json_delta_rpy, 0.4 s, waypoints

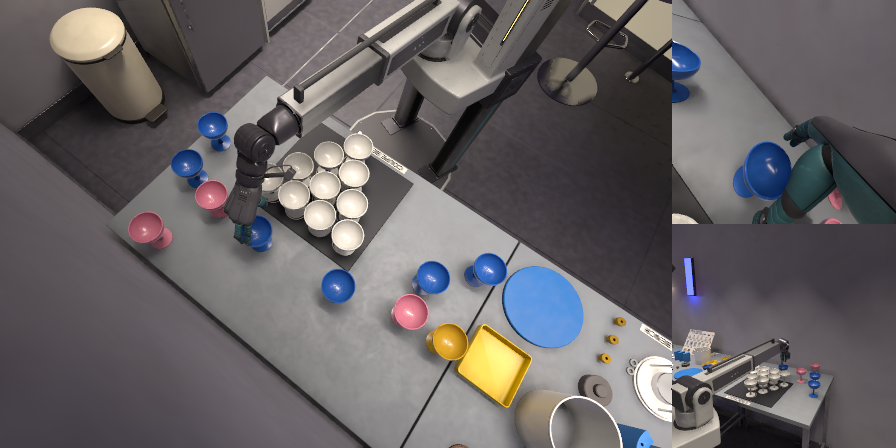R 839 266 136, -1 0 -100, 80 60 -1, 93, tips 15 -10 122, 24 103 119, 6 105 123, -8 32 78, -19 33 70. Base. Camera 859 621 981, -22 -27 -94, -85 52 5

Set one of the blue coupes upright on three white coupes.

{"arm": {"position": {"x": 9.9, "y": 7.9, "z": -9.0}, "rotation": {"roll": 0.2, "pitch": -0.4, "yaw": -0.1}, "thumb": {"thumb_x": 0.1, "thumb_y": 0.0, "thumb_z": 0.0}, "index": {"index_x": -0.1, "index_y": -0.6, "index_z": 0.2}, "middle": {"middle_x": 0.0, "middle_y": -0.3, "middle_z": 0.0}, "ring": {"ring_x": 0.0, "ring_y": -0.1, "ring_z": -0.3}, "little": {"little_x": 0.2, "little_y": 0.2, "little_z": 0.5}}}
